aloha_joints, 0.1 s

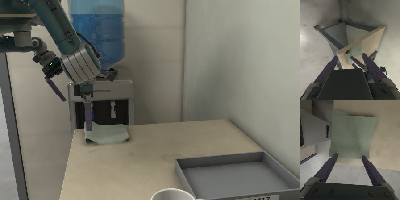R joints 2 35 -42 118 28 -94 -89, 201 -163 51, -1 0 -100, -67 -74 0, 78. L joints 22 37 -56 108 63 -51 81, 271 -2 120, 9 -69 -72, 55 -56 61, 80. Torso joints 753. Camera -412 -857 409, 78 55 -30, 58 -81 0
[0.381, 0.648, -0.985, 1.878, 1.100, -0.883, 1.418, 1.00, 0.043, 0.619, -0.738, 2.052, 0.482, -1.634, -1.552, 0.98, 0.753]

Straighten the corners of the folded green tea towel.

[0.381, 0.648, -0.985, 1.878, 1.100, -0.883, 1.417, 1.00, 0.037, 0.618, -0.743, 2.030, 0.475, -1.608, -1.559, 0.98, 0.753]
